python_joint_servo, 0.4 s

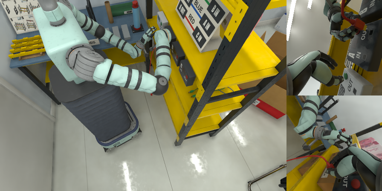R joints 52 42 -52 100 85 -63 -7, 484 -54 1072, 26 3 -96, 20 98 8, 11, tips 13 27 105, 17 51 105, 4 51 105. L joints 32 15 -62 67 38 97 -95, 517 64 1093, 97 13 22, 18 26 -95, 30, tips 13 -18 104, 18 -61 105, 3 -61 105. Torso joints 408. Base. Camera 30 -728 1829, 21 46 -86, 87 -48 -5
right.servo_j([0.904, 0.734, -0.902, 1.753, 1.480, -1.097, -0.117])
right.gripper.move(0.011)
right.move_thumb(0.013, 0.027, 0.105)
right.move_index(0.017, 0.051, 0.105)
right.move_middle(0.004, 0.051, 0.105)
left.servo_j([0.552, 0.269, -1.078, 1.162, 0.658, 1.686, -1.665])
left.gripper.move(0.030)
left.move_thumb(0.013, -0.018, 0.104)
left.move_index(0.018, -0.061, 0.105)
left.move_middle(0.003, -0.061, 0.105)
torso.move(0.408)
base.move(0.000, 0.000, 0.000)

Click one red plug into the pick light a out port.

right.servo_j([0.904, 0.734, -0.902, 1.755, 1.480, -1.097, -0.115])
right.gripper.move(0.000)
right.move_thumb(0.013, 0.042, 0.100)
right.move_index(0.017, 0.043, 0.102)
right.move_middle(0.004, 0.045, 0.103)
left.servo_j([0.551, 0.269, -1.078, 1.163, 0.658, 1.686, -1.665])
